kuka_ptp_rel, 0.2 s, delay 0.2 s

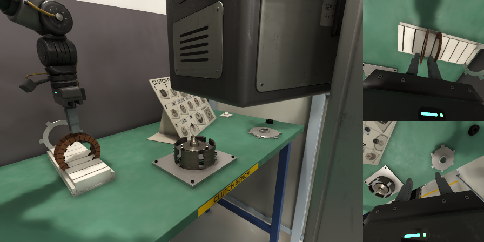R joints 117 41 -117 125 -72 12 -9, 442 -281 242, 0 0 -100, 0 -100 0, 58. L joints 106 52 -120 117 -70 1 81, 450 359 157, 0 0 -100, 95 31 0, 22. Torso joints 831. Base. Camera -177 302 328, 87 -40 -29, -43 -90 -4

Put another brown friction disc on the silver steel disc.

R: PTP_REL {A1 0.04, A2 0.07, A3 0.01, A4 0.14, A5 -0.01, A6 -0.03, A7 0.07}
L: PTP_REL {A1 -1.49, A2 -0.51, A3 -0.26, A4 -0.38, A5 0.65, A6 -1.56, A7 -0.41}
